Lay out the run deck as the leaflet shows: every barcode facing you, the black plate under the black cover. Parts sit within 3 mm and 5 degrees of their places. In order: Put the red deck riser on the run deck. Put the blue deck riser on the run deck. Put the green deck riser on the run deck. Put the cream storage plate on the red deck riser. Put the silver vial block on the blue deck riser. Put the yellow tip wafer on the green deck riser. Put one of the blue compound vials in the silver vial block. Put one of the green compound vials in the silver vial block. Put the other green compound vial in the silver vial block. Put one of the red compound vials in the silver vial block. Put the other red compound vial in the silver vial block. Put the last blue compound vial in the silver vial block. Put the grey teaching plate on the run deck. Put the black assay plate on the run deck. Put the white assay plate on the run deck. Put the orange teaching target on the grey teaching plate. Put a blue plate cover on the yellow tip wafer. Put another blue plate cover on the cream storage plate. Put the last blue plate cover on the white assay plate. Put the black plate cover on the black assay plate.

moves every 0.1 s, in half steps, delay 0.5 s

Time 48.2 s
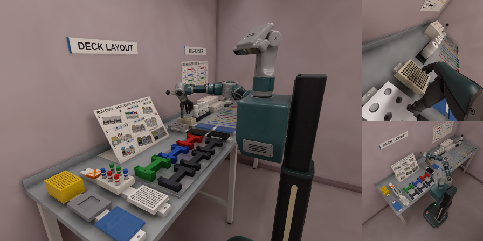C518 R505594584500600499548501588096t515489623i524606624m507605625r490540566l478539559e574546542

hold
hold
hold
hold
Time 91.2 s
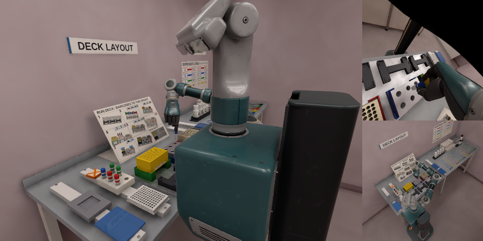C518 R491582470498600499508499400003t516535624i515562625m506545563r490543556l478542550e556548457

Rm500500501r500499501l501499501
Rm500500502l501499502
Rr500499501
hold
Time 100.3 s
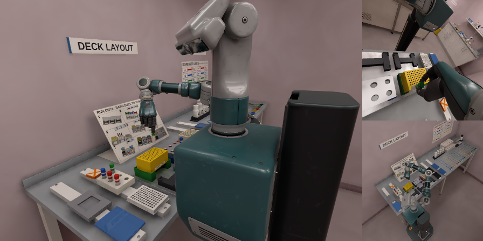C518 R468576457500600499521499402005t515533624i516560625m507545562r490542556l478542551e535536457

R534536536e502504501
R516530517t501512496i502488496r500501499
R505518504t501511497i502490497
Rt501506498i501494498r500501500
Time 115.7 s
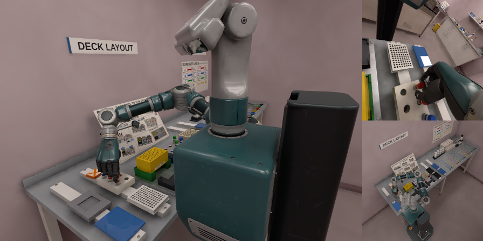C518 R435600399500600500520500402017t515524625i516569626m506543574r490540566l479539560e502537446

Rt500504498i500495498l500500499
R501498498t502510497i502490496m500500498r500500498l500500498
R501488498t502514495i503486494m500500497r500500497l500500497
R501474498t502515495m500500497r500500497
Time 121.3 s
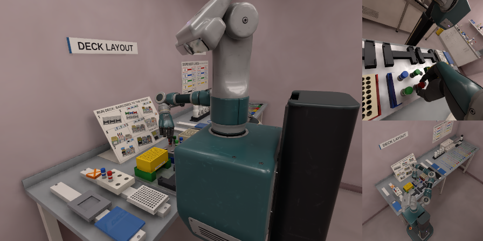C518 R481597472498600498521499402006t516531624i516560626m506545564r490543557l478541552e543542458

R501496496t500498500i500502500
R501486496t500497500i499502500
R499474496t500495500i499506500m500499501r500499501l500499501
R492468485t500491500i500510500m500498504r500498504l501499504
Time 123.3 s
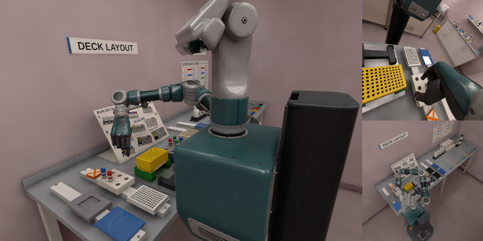C518 R437587418500600500520500402022t515521625i516573626m506543574r490540566l478540559e508532449

R498502493
hold
hold
R499512498
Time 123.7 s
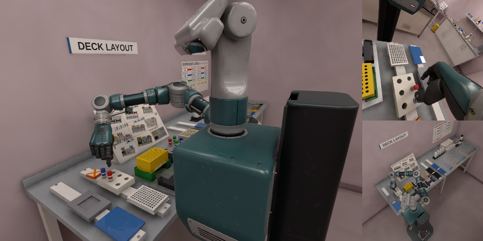C518 R427589406500600500520500402022t515521625i516573626m506543574r490540566l478540559e497533443

R499526496
R501538496
R501542496
R501536496
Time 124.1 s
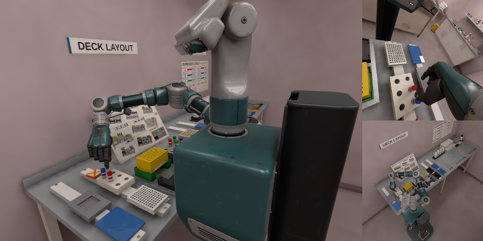C518 R426589405500600500520500402022t515521625i516573626m506543574r490540566l478540559e497533443

R501526496t500503500i500496500e494508498
R501512498t500505500i500494500
R501504498t500505500i500493500
Rt500505500i500493500
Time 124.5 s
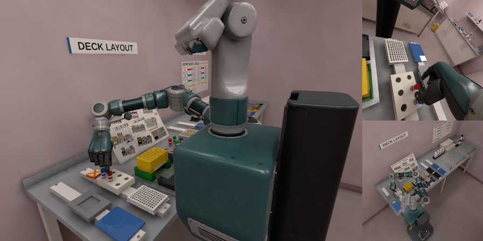C518 R426596405500600500520500402022t515521625i516573626m506543574r490540566l478540559e496537443

Rt500505500i500493500
Rt499505500i500493500
Rt499505500i500493500
Rt500505500
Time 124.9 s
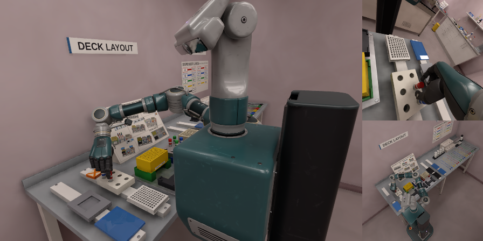C518 R426600405500600500520500402015t515525625i516567626m506543574r490540566l478540559e496538443

Rt501504499i501494498
Rt501509497i502489496m500500498r500501498l501500499
R501498496t502514495i503484494m500500497r500500497l501500497
R501488496t501515495m500500497r500500497
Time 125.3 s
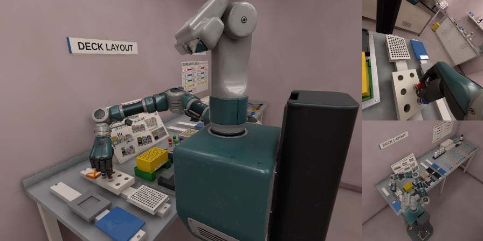C518 R426600405500600500520500402007t515530625i516560626m506543574r490540566l478540559e496539443

R501474498t501516495i502484494m500500497r500500497l501500498
R502460499i502484494m500500497r500500497l500500498
R503454497m500500497r500500497l500500498
R503460497
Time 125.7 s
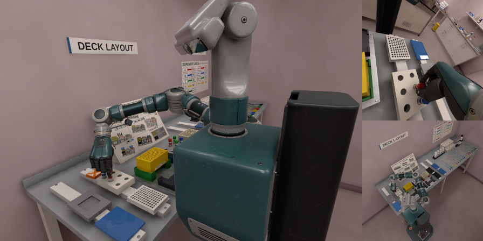C518 R426600405500600500520500402005t515530625i516558626m506543573r490541565l479540558e496538443

R501472496t502515496m500500497r500500497l500501498
R501486496e497488495
Rm500500497r500501498l500501498e497490495
R501498498
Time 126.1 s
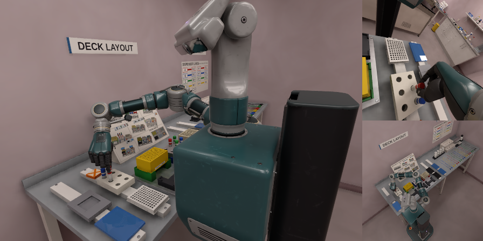C518 R426593405500600500520500402004t515531624i516558626m507544569r490540561l479540555e497536443

Rm500501497r499501499l500501498
R501496498
R508482502
R520466512r500501499
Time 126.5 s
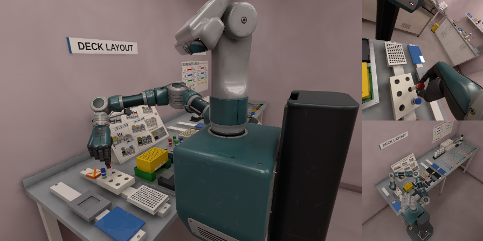C518 R427589405500600500520500402005t515531624i516558626m507544566r490540558l478541552e497533443

R545456531
R568456554
R588464572502500501500e586486536
R598474581e596492535
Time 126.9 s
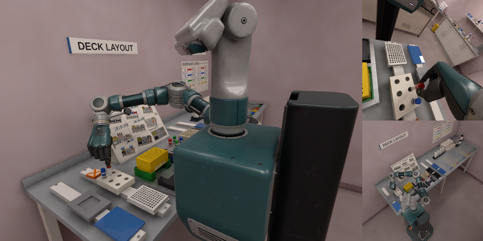C518 R427588405500600500520500402005t515531624i516558626m507545563r490541557l478542551e497533443

R602482582e597504531
R600488581501498498500e595510524
R596492580502498499500e588514518
R594498580e586520513
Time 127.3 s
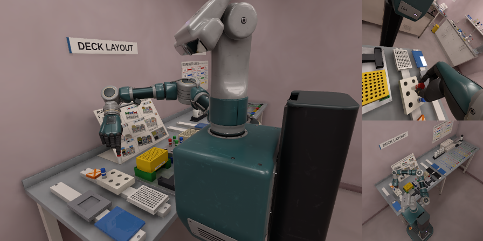C518 R438580414499600500520500402005t515531624i516558626m507545563r490542556l478542551e507530447

R593506577e578524509
R588518574e571526505
R576534564502498499500e560526502
R560546552
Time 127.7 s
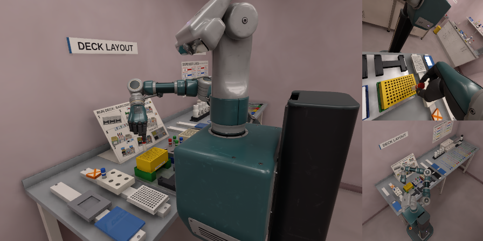C518 R460576433499600501521501402005t515531624i516558626m507545563r490542556l478542551e529530454

R535546530
R513536512
R502520501
hold
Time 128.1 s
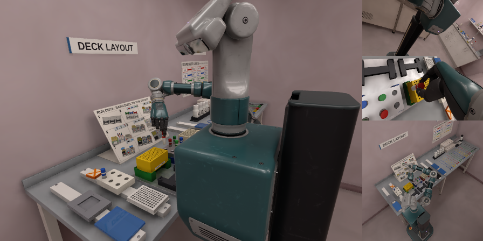C518 R481580452498600501521502402005t515531624i516558626m507545563r490542556l478542551e550536457

hold
hold
R501504498
R500512500t503516495r500501500
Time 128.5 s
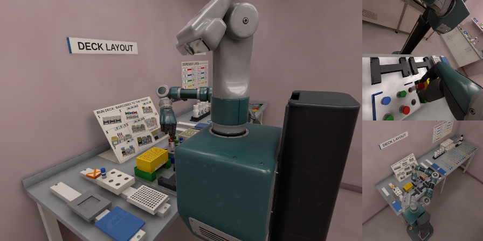C518 R485588457499600502521502402005t515531624i516558626m507545563r490542556l478542551e553540457

R500514500
R499514498
R501516496
R501520498
R500520500
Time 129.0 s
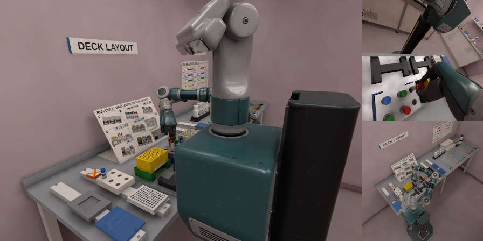C518 R485589457499600502521502402005t515531624i516558626m507545563r490542556l478542551e553540457

R501518498
R501514498
R501510496
R499504496
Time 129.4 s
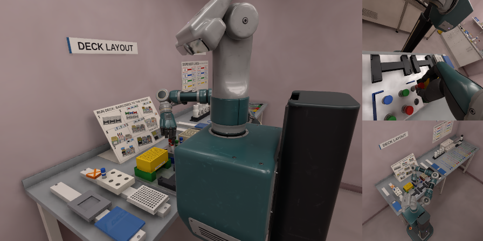C518 R485593457499600502521502402005t516531624i516558626m507545563r490543556l478542551e553542457

R499502498
hold
hold
hold
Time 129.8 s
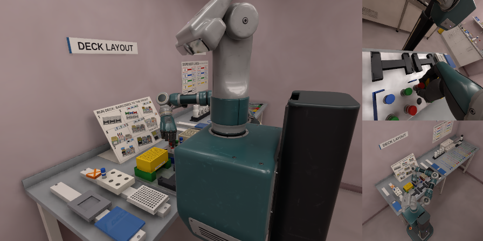C518 R485597457499600502521502402005t516531624i516558626m507545563r490543556l478542551e553543457

hold
R501498496t501511497i502488496
Rt500504499i500496499
Rt500499500i500501500
R501496498t500499500i500501500
R501486498t500498500i500502500
R499474496t500498500e501488498
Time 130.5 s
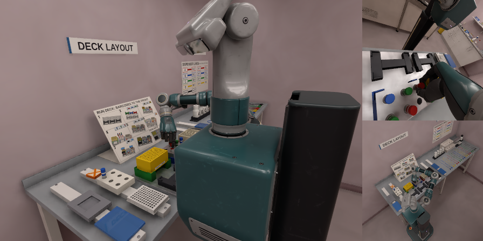C518 R485597457499600502521502402005t516531624i516558626m507545563r490543556l478542551e553543457

R492466490t500495500i499507500m500500502r500499501l500499501e494484498
R481464480t500490500i499512499r500498504e484484500
R454470465t500493500m500499507l500499504e460484502
R429478449t500503500i500500499m500499504r500499507l501499503e442482501
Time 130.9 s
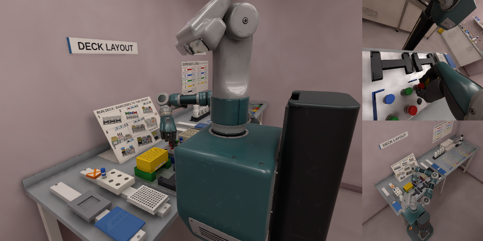C518 R485597457499600502521502402008t515529625i516560626m507545563r490543556l478542551e553543457

R409486438t500500499i500502500m500500506l501499506e421482499
R398490433498502499500t500499500m499500505r500500504e410484494
R395494430r500500502l500499504e404486488
R395496430m500500502l500500502e401490481
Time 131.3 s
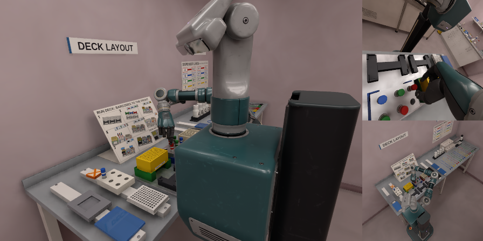C518 R482590455499600502521502402020t515522625i515569626m507545565r490541559l478541552e551540457

R396496426m500500501r500500501e399492475
R394496423m500500501e397498468
R396496426499502502500e397502461
R398500433e399506454
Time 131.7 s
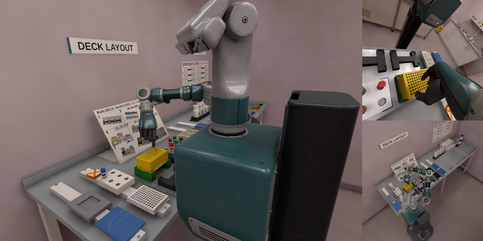C518 R458587439500600501521501402022t515521624i515573625m506544573r490540565l479539558e529535456

R409504440e410506450
R425508448498500499500e420512451
R450512463e445514464
R471514476
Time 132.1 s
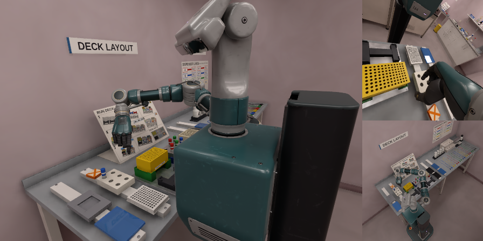C518 R438586425500600501521501402022t515521625i515573625m506543574r490540566l479539559e512533451

R489508489
R497502495
hold
hold
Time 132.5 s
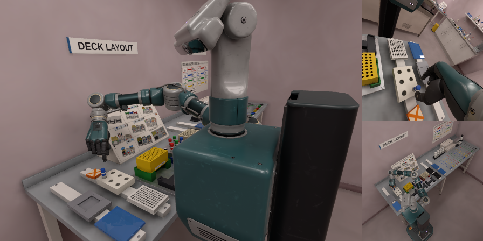C518 R419588412501600500520500402022t515521625i515573625m506543574r490540566l479539560e490535438

R501512496
R501526496
R501538496
R501540496
R501534496
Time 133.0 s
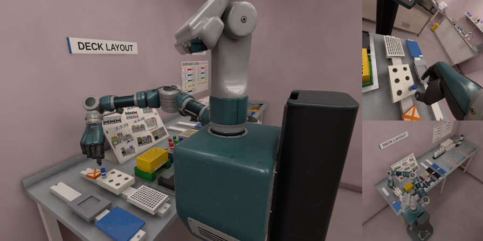C518 R417589411500600500520500402022t515521625i515573625m506543574r490540566l479539560e489536437

R501522496t500504500i500497500e501506498
R501514496t500506500i500495500
R503506497i500495500
Rt500505500i500495500
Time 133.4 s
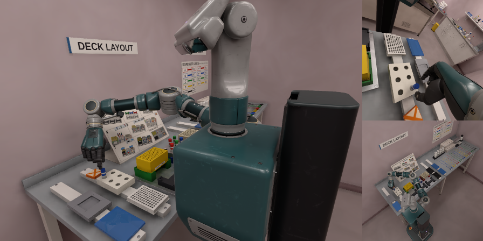C518 R417594411500600500520500402022t515521625i515573625m506543574r490540566l479539560e488539438

Rt500505500i500495500
Rt500505500i500495500
Rt500505500i500495500
Rt500505500i501494500
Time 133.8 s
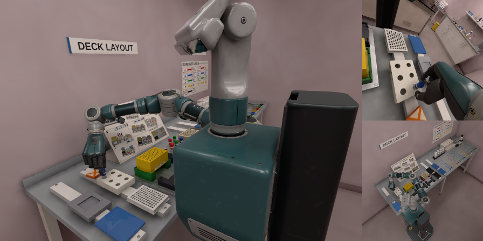C518 R417600411500600500520500402016t515525625i515570625m506543574r490540566l479539560e488541438

Rt500505500i501494500
Rt500503499i500496499
R501498498t500509497i501491497m500500498r500500498l500500498
R501488498t501514495i502487495m500500497r500500497l501500497
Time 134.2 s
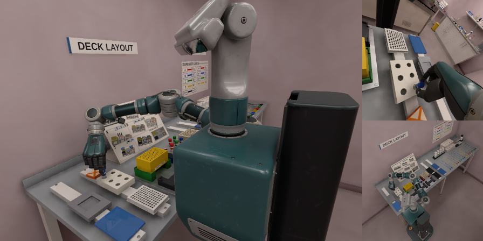C518 R417600411500600500520500402009t515530625i515565626m506543574r490540566l479539560e488541438

R499474496t501515495i502487495m500500497r500500497
R499462496t501516495i502485495m500500497r500500497l501501497
R499456496m500500497r500500497
R501460496m500500497r500500497l500500498
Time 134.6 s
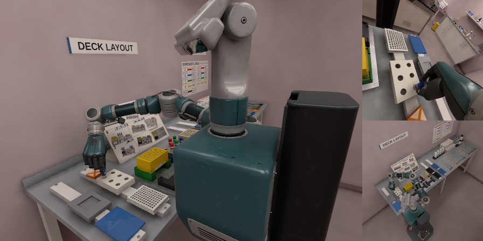C518 R417600411500600500520500402005t515532625i515561626m506544574r490540566l478539559e488541438

R503472497t502515495m500500497r500500497l500500498
R501486498
Rm500500497r500501497l500501498
R501498496
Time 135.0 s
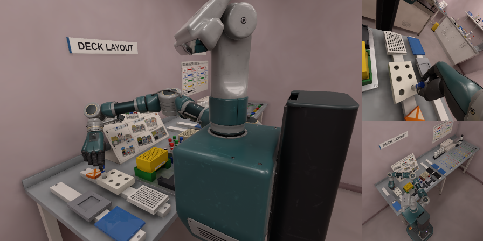C518 R417594411500600500520500402003t515534624i515561625m506544570r490540562l479540556e488538438

Rm500500497l500501498
R502496499r499501499
R511486507e510488503
R524474517m500501499r500501499
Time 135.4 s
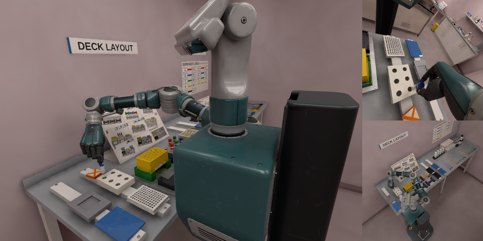C518 R417589411500600500520500402004t515534624i515561626m506544567r490540559l479540553e489537437

R550466537
R572468557e568486541
R588470572e583486545
R597472578e590490543
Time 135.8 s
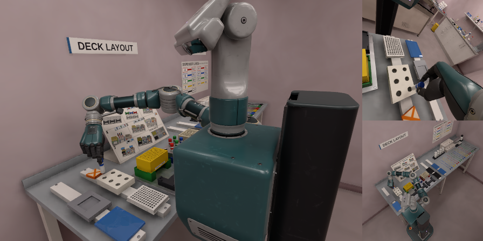C518 R417589411500600500520500402004t515534624i515561626m506544564r490542557l478541551e489535438

R598476583e589496537
R597478585501498498500e583502529
R595484584e579506524
R594490582e573510520
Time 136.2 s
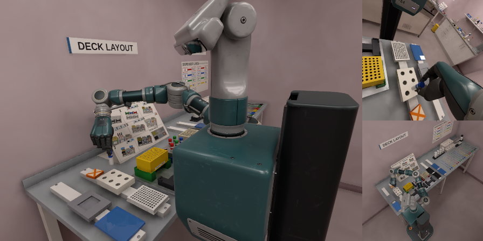C518 R429582421500600500520500402004t515534624i515561626m506545563r490542556l478541551e504532446

R590498579e571512515
R588510574501498498500e563516511
R574528562e549522509
R556542546e538522506
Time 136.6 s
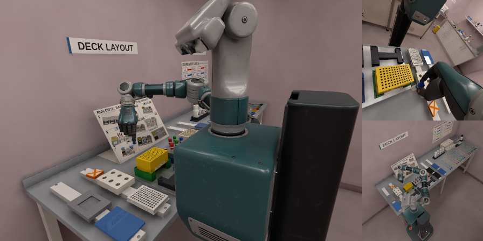C518 R450577440500600500520500402004t515534624i515561626m506545563r490542556l478541551e523531454

R531544525
R512538508t502511497i502489497r499501500
R502522499t501507498i501493498
Rm500500501r500500501l500500501
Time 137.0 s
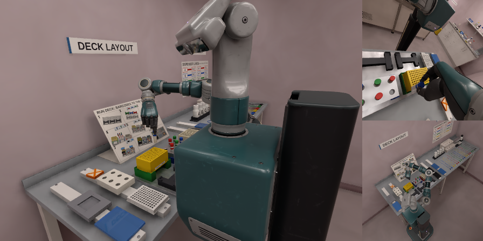C518 R470578457500600500521500402004t515534624i515561626m506545563r490542556l478541551e538535457

hold
Rm500499502r500500501
R501500498
R501506498
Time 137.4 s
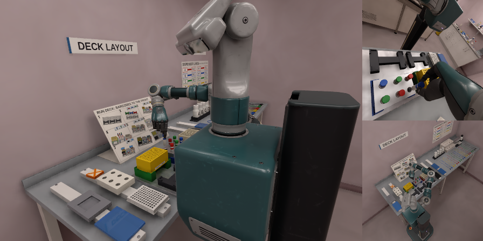C518 R475587463501600500521500402004t516534624i515561626m506545563r490543556l478541551e541538457

R501512498
R501516498498500499500
R501518498
R499518498
R501518496
